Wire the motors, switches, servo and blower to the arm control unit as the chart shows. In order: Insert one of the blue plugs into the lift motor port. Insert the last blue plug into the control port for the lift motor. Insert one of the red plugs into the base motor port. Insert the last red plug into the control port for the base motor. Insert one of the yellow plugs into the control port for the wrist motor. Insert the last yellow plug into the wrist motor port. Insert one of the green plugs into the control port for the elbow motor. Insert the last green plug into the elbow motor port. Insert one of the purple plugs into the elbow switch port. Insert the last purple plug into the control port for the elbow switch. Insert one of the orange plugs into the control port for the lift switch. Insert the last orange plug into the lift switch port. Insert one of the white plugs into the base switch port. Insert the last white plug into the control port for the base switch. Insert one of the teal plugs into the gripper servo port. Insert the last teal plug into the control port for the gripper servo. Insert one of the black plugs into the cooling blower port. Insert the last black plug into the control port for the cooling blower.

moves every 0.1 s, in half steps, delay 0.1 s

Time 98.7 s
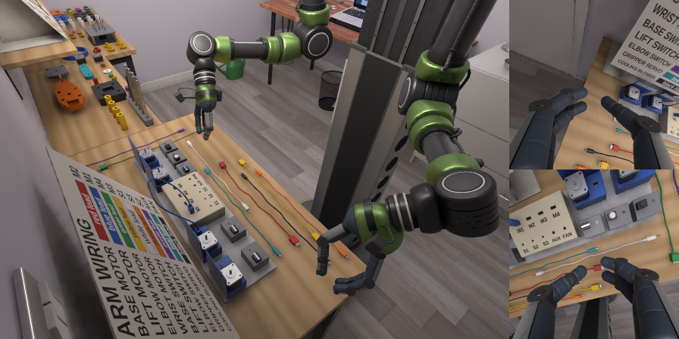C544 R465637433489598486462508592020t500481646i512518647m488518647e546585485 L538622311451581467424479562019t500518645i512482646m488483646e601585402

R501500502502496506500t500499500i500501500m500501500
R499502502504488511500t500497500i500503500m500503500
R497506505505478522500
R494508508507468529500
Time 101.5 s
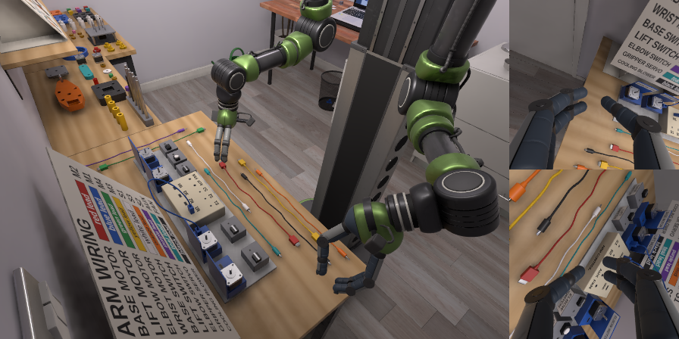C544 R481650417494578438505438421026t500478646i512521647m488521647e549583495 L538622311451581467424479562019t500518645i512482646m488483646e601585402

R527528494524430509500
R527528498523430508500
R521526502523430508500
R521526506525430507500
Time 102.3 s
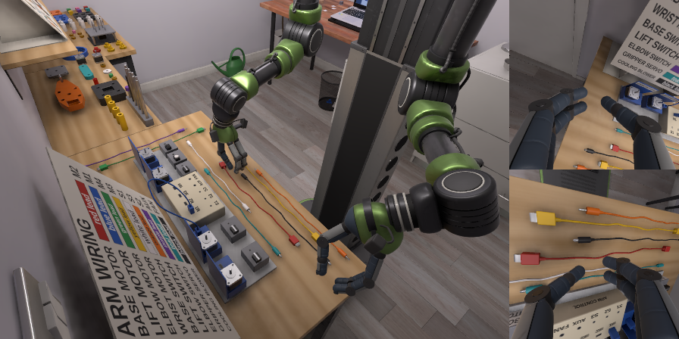C544 R489660420528594481577466446026t500478646i512521647m488521647e539585488 L538622311451581467424479562019t500518645i512482646m488483646e601585402

R501510518530432503500
R498506520532432503500
R493502519532434503500
R491498517535434504500
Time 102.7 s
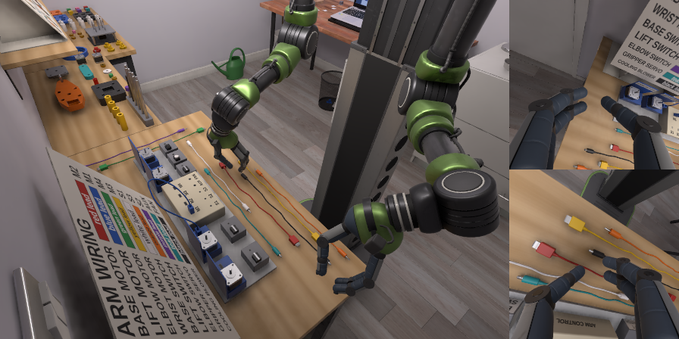C544 R489661423529595508592474472026t500478646i512521647m488521647e535586484 L538622311451581467424479562019t500518645i512482646m488483646e601585402

R486494517537434503500
R482488516537434503500
R476484511539436503500
R475482508539438503500
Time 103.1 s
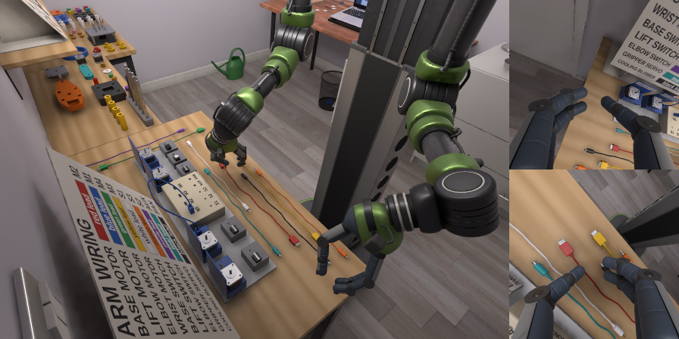C544 R485659427516589544597478510026t500478646i512521647m488521647e532586479 L538622311451581467424479562019t500518645i512482646m488483646e601585402

R473482502539442503500
R475486499536446502500
R479496498530458501500
R483506499521468502500
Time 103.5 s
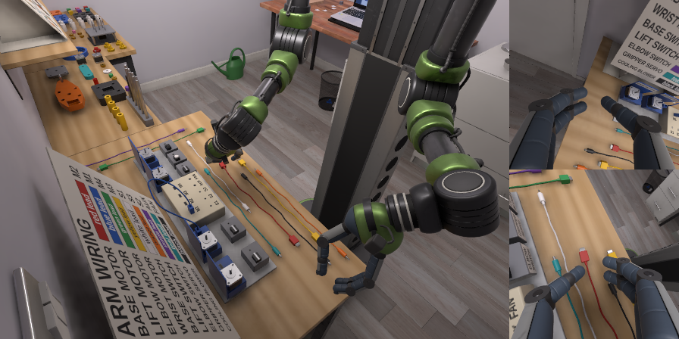C544 R480657427500578562591474533026t500478646i512521647m488521647e530585474 L538622311451581467424479562019t500518645i512482646m488483646e601585402

R489516499513482502500
R496518501506490500500
R501514502
R501506502
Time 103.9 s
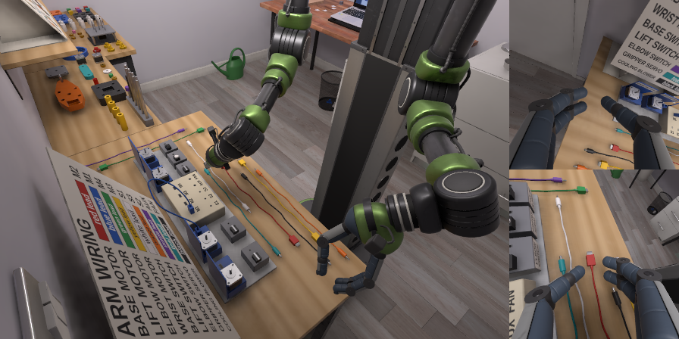C544 R478660427494574567588472539026t500478646i512521647m488521647e529585471 L538622311451581467424479562019t500518645i512482646m488483646e601585402

hold
hold
R499508509
R498518515498498501500
R495534525498494501500
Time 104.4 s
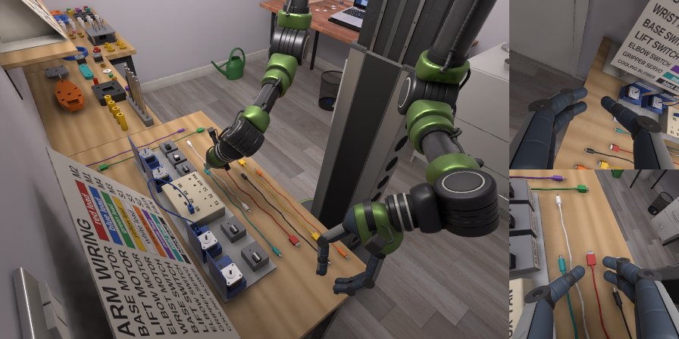C544 R478661427494574567588472539026t500478646i512521647m488521647e530585472 L538622311451581467424479562019t500518645i512482646m488483646e601585402

R494542527
R495544525500494500500
R497538518
R499528509
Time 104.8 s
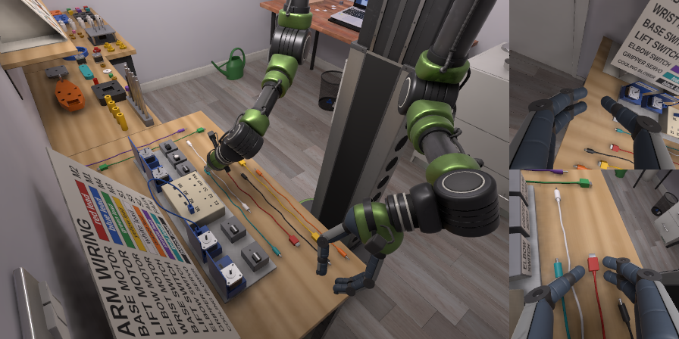C544 R477669432492574566586472542026t500478646i512521647m488521647e530585473 L538622311451581467424479562019t500518645i512482646m488483646e601585402

R499520504
hold
R503506503t500499500
Rt500504500i500494500m500495500
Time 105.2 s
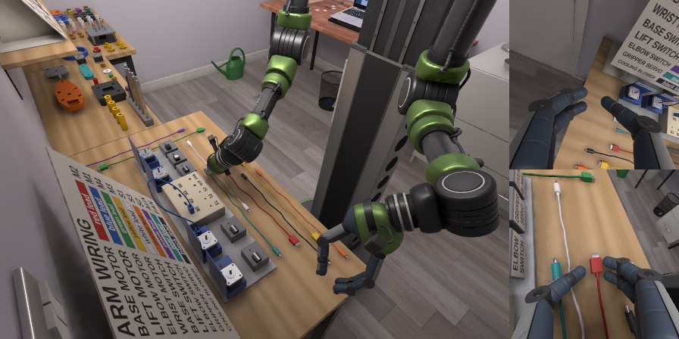C544 R477671432491574566586473542024t500480645i512521647m488521647e529585472 L538622311451581467424479562019t500518645i512482646m488483646e601585402

hold
Rm500495500
Rt500503501i500494500m500495500
Rt500503501i500494500m500495500
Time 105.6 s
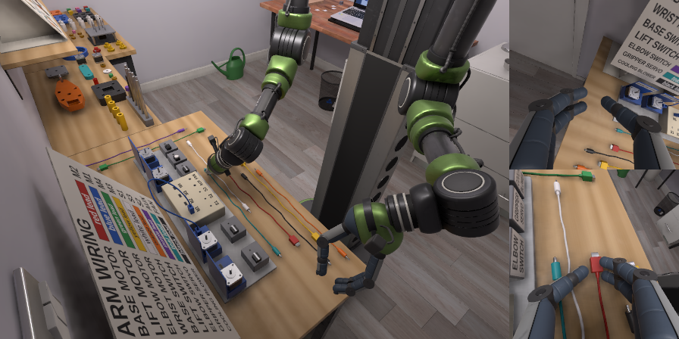C544 R477671432491575566586473543014t500484645i512515647m488516647e529585472 L538622311451581467424479562019t500518645i512482646m488483646e601585402

R504502505500500500500t500504501i500494500m500495500
Rt500504501i500494500m500494500
Rt500505500i500494500m500494500
Rt500505498i500496498m500495498
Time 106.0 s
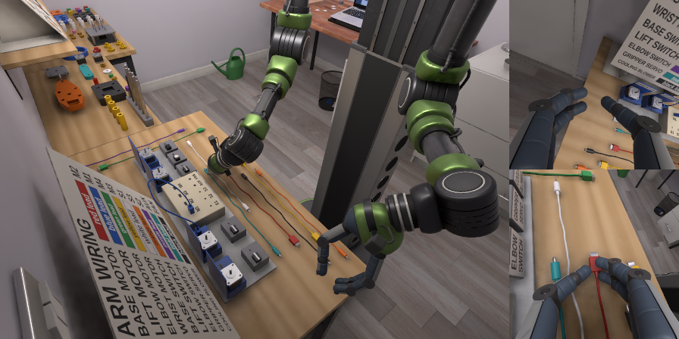C544 R477671432491575566586473543006t500488646i512509647m488512647e530585472 L538622311451581467424479562019t500518645i512482646m488483646e601585402

Rt500516492i500488494m500486494
Rt500525486i500482491m500478490
Rt500527484i500482490m500475488
Rt500525485i500485492
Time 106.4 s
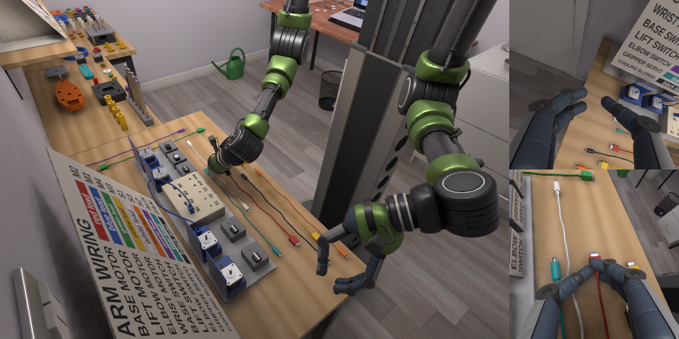C544 R477671432491574566586473543000t500492644i512500643m488513648e530585472 L538622311451581467424479562019t500518645i512482646m488483646e601585402

Rt500524486
hold
Ri500489494
R501498504
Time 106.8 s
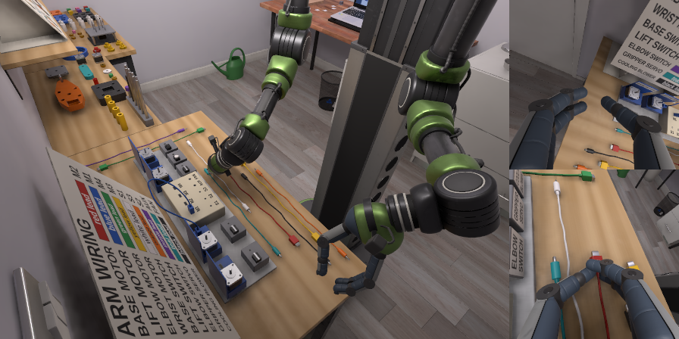C544 R477671432491574566586473543000t500494643i512498642m488514648e529585472 L538622311451581467424479562019t500518645i512482646m488483646e601585402

R501490504
R501478504
R501462504t500517491i500492497m500478490
R501458502t500515493i500494498m500479491
